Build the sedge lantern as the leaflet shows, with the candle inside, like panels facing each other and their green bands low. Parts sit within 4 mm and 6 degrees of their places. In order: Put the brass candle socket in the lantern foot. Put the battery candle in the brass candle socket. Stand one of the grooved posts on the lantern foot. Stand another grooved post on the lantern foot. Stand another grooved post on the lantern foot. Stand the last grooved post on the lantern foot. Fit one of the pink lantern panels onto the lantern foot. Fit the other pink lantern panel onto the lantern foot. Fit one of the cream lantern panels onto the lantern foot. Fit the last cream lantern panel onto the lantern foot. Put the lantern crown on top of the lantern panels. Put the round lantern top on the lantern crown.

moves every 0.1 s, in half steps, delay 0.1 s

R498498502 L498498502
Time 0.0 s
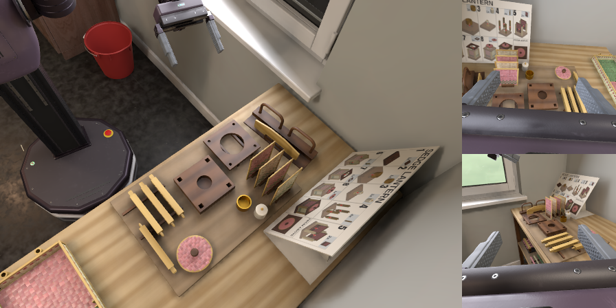C562 R380664329596511527528494404110e265699347 L492642386541546421414490449110e430635503

R498494502 L498492502
R498482500e500482500 L496480501e502482498
R496466499e500464502 L496466499e500464500
R496452501e500456498 L496452501e502454498
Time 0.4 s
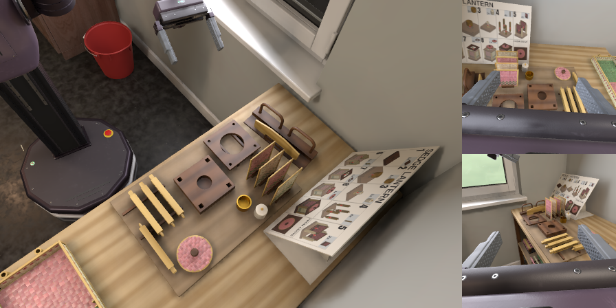C562 R380659329596511527528494404110e265695346 L492638386541546421414490449110e430631503

R498448502e503456492 L498448502e505456497
R498452502e503456494 L498450502e505458497
R498458502e500458500 L498456500e502458498
R496458501e500458500 L498458502e500458500
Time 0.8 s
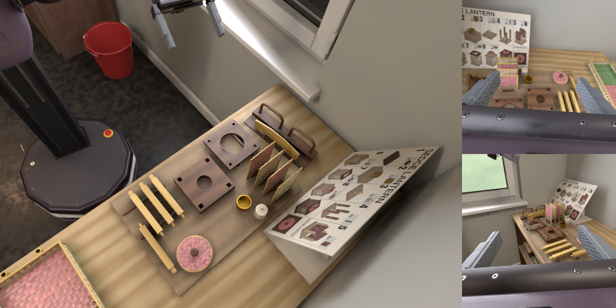C562 R380649329596511527528494404110e265686345 L492627386541546421414490449110e430622503

R496458501e500460500 L496458501e500458500
R498464502e499462504 L496464501e500462500
R498478500e499470508 L498478502e498470502
R498494500e499486506
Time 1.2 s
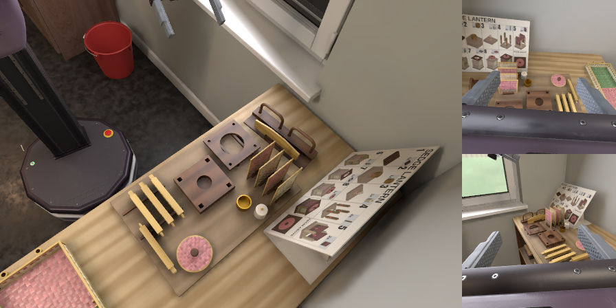C562 R380642329596511527528493404110e265678346 L492620386541546421414490449110e430614503

hold
hold
hold
hold
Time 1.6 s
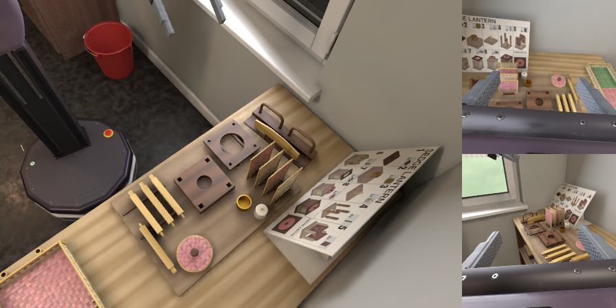C562 R380642329596511527528494404110e265678347 L492620386541546421414490449110e430613503

B502502502
B510509507
B520519514
L509504497 B529529521
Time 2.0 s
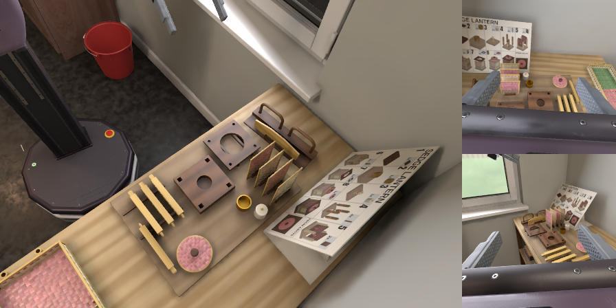C562 R385641328595510529530493405110e272678343 L496619388543545422415491448110e434613503

B536536527
B541540530
B543542532
B541541531
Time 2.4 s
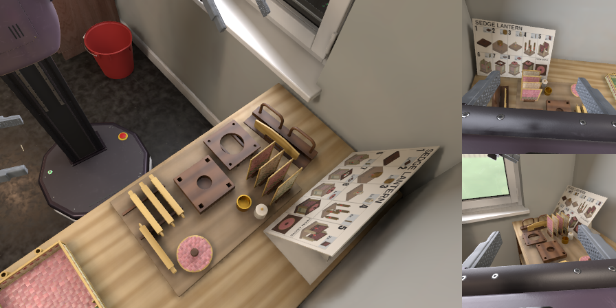C562 R419642326592511537538494408110e303678331 L525621395550546426420490440110e450613505

B537537528
B531531523
B523523517
B514513510
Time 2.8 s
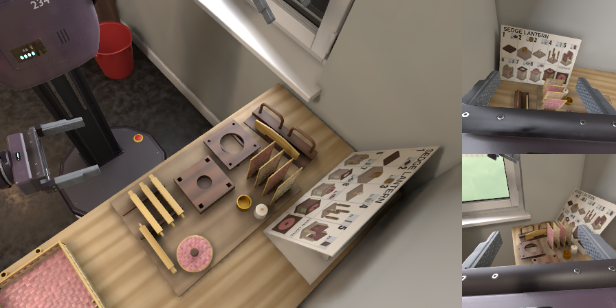C562 R446642327589511544545494411110e328678324 L546621404555546430425490435110e462614508

hold
hold
hold
hold
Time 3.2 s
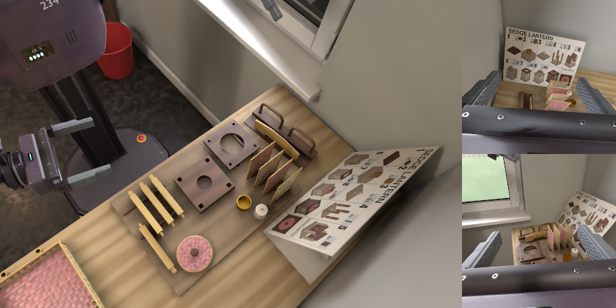C562 R446642327589511544545493411110e330678323 L545619404556546430425491434110e463613508

hold
hold
hold
hold
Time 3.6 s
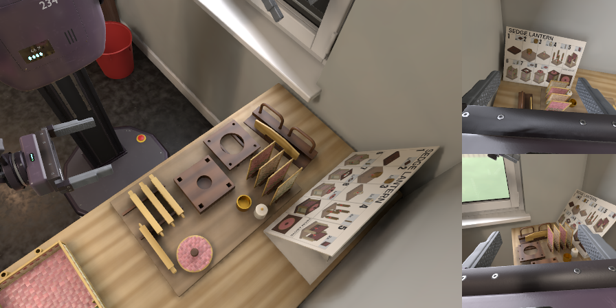C562 R447642327589511545545494411110e331678323 L547621404555546430425490434110e464613508

hold
hold
R518518501499502504460 L500512484502508500500
R542538500497504510460 L501528466504518499500
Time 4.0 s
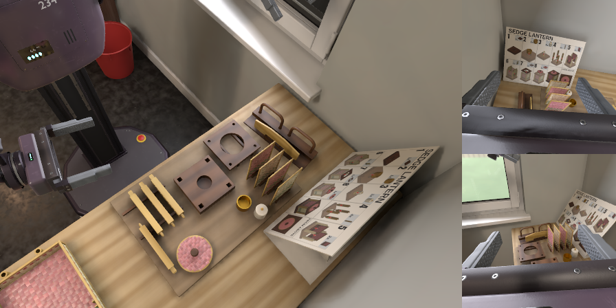C562 R448643327589512544545494411110e332678323 L546621403554546429424490436110e465613507

R562556501496506516460 L503542452504526499500
R573568501495508519460 L505548442504530499500
R577572501495510521469 L503552438507532497500
R577574501495510521500e566508492 L502554436507534497500
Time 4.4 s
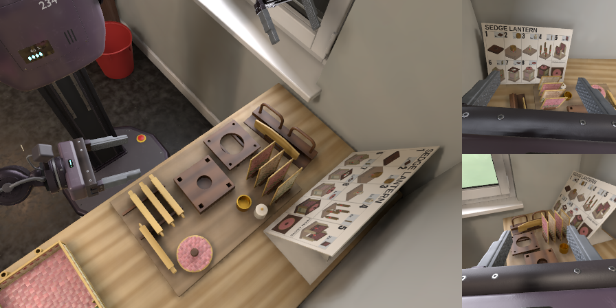C562 R464658327589526539541497409064e342678318 L548632390538549421412494454110e475612503

R577574501493510519500e569508496 L499554437507534497500
R577574501493510521500e571504497 L501554438507534497500
R577574501495510521500 L501554438507534497500
R577574501495510521500 L501554438507534497500
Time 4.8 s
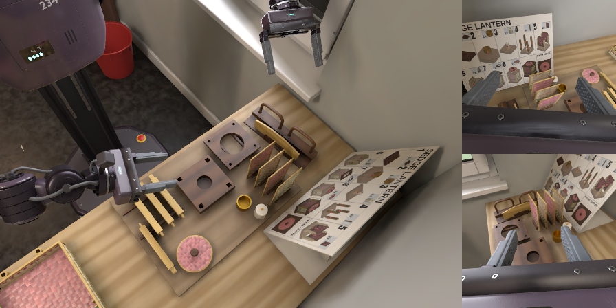C562 R482674327586541531535499406062e357679318 L549645376517553417402498478110e489614494

R577576501495508521500 L501554438507534497500
R577574501495508521500 L501552439507534497500
R577574500493510519500 L501554439508534499500
R577572500493510519500e582486517 L501554439508532499500
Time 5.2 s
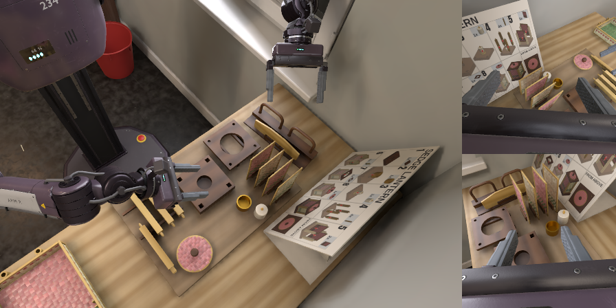C562 R500691327580555524529500404062e373677318 L550657363496557418400499505110e504620479

R577572501495510521500 L499554439507532497500
R574570503495510519500 L501552441507534497500
R568566502495508517500 L502552444507532497500
R559560501496508516500 L502548446507530497500
